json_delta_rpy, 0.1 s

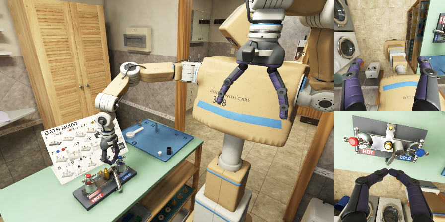R 439 -421 177, 0 1 -100, -99 -12 0, 0, tips 0 -10 144, 0 5 144. L 386 120 595, 2 0 -100, 0 -100 0, 126, tips 0 75 146, 0 -74 147. Base. Camera 832 220 759, -72 -57 -40, -62 78 1

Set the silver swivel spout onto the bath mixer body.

{"right": {"thumb": {"thumb_x": 0.0, "thumb_y": 4.3, "thumb_z": -2.4}, "index": {"index_x": 0.0, "index_y": -5.2, "index_z": -4.7}}, "left": {"position": {"x": 0.4, "y": 0.0, "z": -0.1}}}
